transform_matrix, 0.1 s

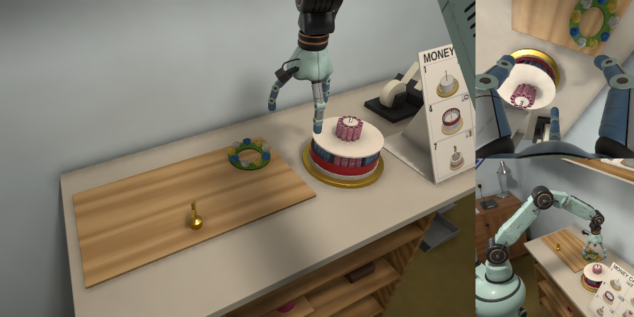R 475 -298 151, 1 0 -100, 88 -48 1, 133, tips 0 -74 147, 64 37 147, -64 37 147. Base. Camera 70 250 552, 59 -50 -63, -66 -75 -3
matrix: 0.477 0.879 0.010 0.475 0.879 -0.477 -0.005 -0.298 0.000 0.011 -1.000 0.151; gripper: 0.133; thumb: 0.000 -0.074 0.147; index: 0.064 0.037 0.147; middle: -0.064 0.037 0.147
base: 0.000 0.000 0.000

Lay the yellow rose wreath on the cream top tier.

matrix: 0.390 0.921 0.011 0.517 0.921 -0.390 -0.004 -0.256 0.000 0.011 -1.000 0.133; gripper: 0.134; thumb: 0.000 -0.075 0.146; index: 0.065 0.037 0.146; middle: -0.064 0.037 0.146
